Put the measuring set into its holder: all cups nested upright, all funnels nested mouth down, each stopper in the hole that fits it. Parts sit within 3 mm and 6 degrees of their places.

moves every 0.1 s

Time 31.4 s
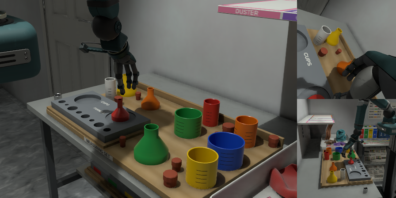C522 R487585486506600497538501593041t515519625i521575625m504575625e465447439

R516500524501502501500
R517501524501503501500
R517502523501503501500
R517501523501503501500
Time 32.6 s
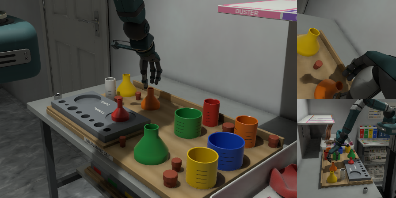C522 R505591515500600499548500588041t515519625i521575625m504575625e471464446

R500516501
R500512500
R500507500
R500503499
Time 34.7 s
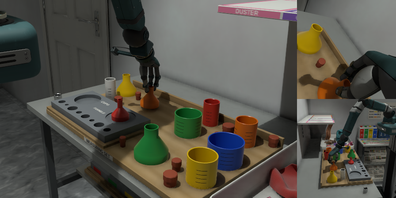C522 R504595515500600500548500588015t516532624i522561625m504563626e471468447

R501481501i499496498m500495498
R500475500
R500471500t499507498i500496499
R499469500
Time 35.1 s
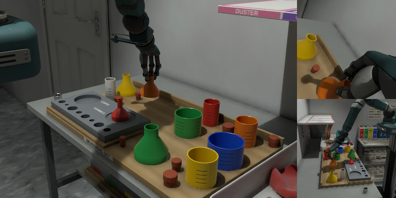C522 R504583515500600500548500588015t516532624i521560625m504563626e470459444

R498470497
R494474491
R491479484
R487486479
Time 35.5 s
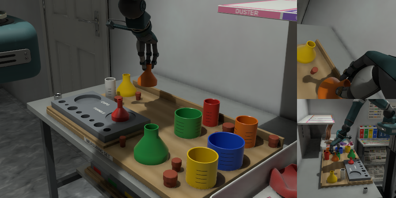C522 R502573510500600501548499588015t516532624i521560625m504563626e467449440

R484494477t500508498
R483499476
R483500475500500500500
R484500474
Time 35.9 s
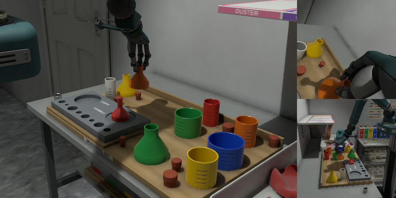C522 R495572501500600501547499588015t516532624i521560625m504563626e464442436

R484501474
R484500474
R483500473499499500500
R483500474
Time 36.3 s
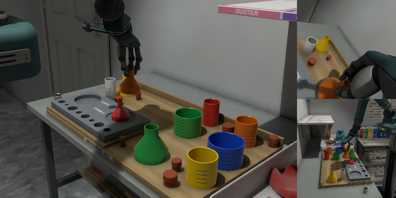C522 R488572487500600501547499588015t516532624i521560625m504563626e462437433

R485501475
R486502476
R486505478
R491513486
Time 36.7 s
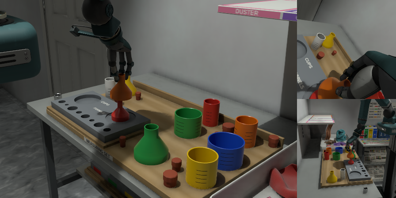C522 R482573478500600501547499589015t516532624i521560625m504563626e461435431

R496522494
R500523498t499507498
R500519499
R499514499
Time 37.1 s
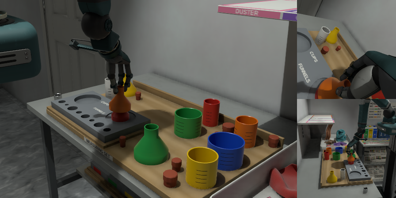C522 R481583476500600500547500589015t515532624i521560625m504563626e464442436

R499510500
R499506501500500500500
hold
hold
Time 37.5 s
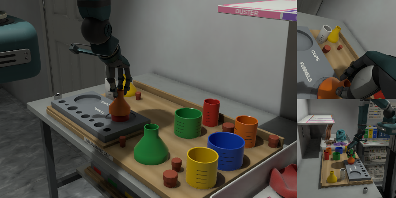C522 R481585477500600500546500589015t515532624i521560625m504563626e465445438

hold
hold
R500500499
R500501499500498499500
R499503499500497498500
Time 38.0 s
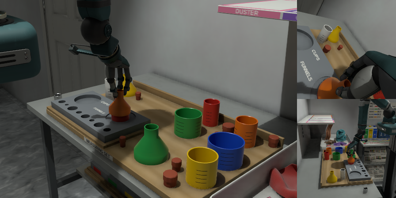C522 R481585476500600500546499589015t515532624i521560625m504563626e465445438

R499504500500496497500
R499505500500496497500
R499505499500497498500
R500506499
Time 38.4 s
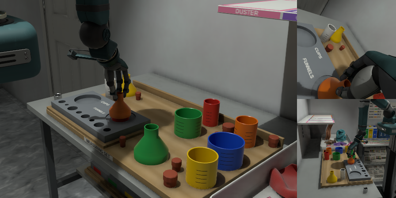C522 R481588476505600500541498591015t515532624i521560625m504563626e465447440

R500506500
R500505500
R500504500
R501503500
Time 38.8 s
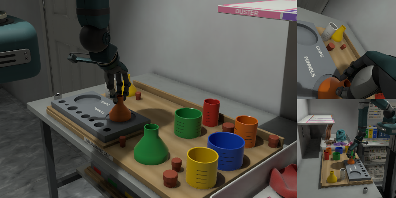C522 R481590476505600500541498591015t515532624i521560625m504563626e466449441

R501502500
R500502500
hold
hold
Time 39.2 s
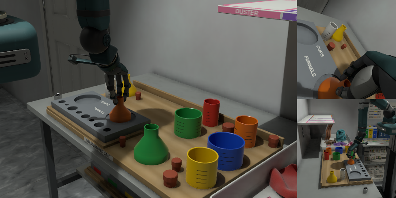C522 R481591476505600500541498591015t515532624i521560625m504563626e466450441

Ri500497499m500494497
hold
hold
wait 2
R501500500
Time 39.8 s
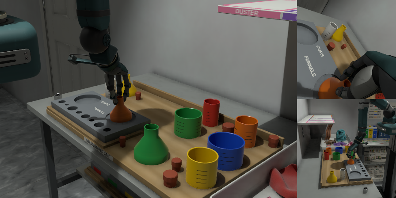C522 R481590476505600500541498591015t515531624i521560625m503562625e466450441

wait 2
R500500500
Rt499506499i500499500m501496499
Rt500502500m500499500
Rt500499500i500501500m500501500
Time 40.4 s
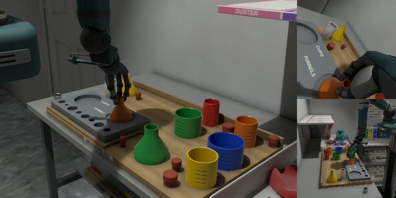C522 R481590476505600500541498591016t515531625i522560625m504563626e466450441

Rt500497500i500503500m500503500
Rt500495500i500505500m500505500
Rt500489499i500512500m500511499
Rt500491500m500508500
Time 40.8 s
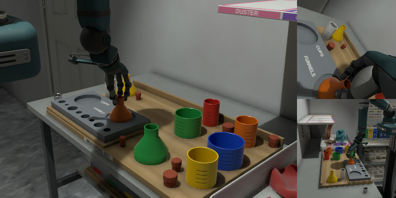C522 R481591476505600500541498591027t515525624i522566625m503569625e466450441

Rt500495500
hold
hold
hold
R500496500
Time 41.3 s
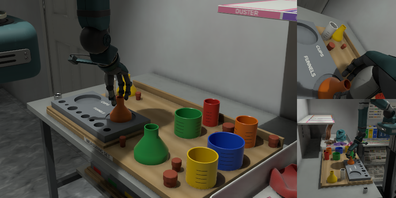C522 R481591476505600500541498591038t515520624i522573625m503574625e466450441

R500492499m501500500
R500488499
R500486500
R500487500
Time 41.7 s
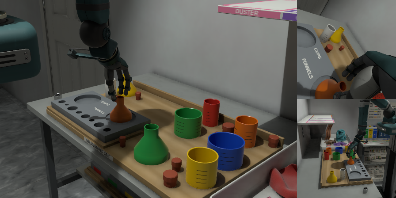C522 R481586476505600501541498591038t515520624i522573625m504574625e465446439

R500491499
hold
R500499500500500500500
hold
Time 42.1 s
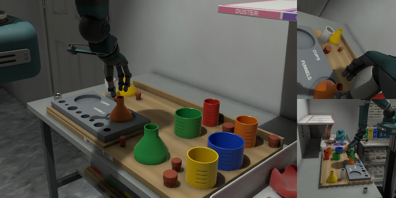C522 R481583476505600500541498591038t515520624i522573625m504574625e464444438

hold
R501500504
R502501509500499500500
R503502514
